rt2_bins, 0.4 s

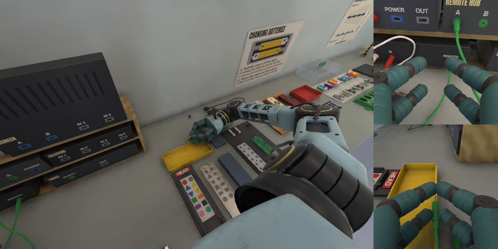R 410 -344 853, 18 95 -27, 98 -19 0, 0, tips 18 -5 131, 19 7 131, -19 10 132, -19 -11 132. L 471 297 918, 95 -8 -31, -9 -100 0, 19, tips 19 18 131, 19 -18 131, -19 -18 131, -19 18 131. Base. Head -40 46. Camera 114 -52 1357, 53 -45 -72, -64 -77 0

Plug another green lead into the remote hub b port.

0 128 127 127 128 128 128 255 128 128 128 128 128 128 128 129 128 128 127 128 128 128 128 128 128 128 212 128 128 128 128 128 128 128 128 128 128 128 128 128 128 128 128 128
